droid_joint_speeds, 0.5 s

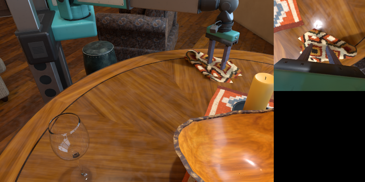R joints 41 92 303 0 -91 -67, 668 -544 43, 0 0 -100, -44 90 0, 61. Torso joints 529. Camera 171 -1328 580, 12 78 -62, 98 -19 -5

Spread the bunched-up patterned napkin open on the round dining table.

[0.02, -0.02, -0.005, 0.00, 0.02, -0.02, 0.53, 0.000]
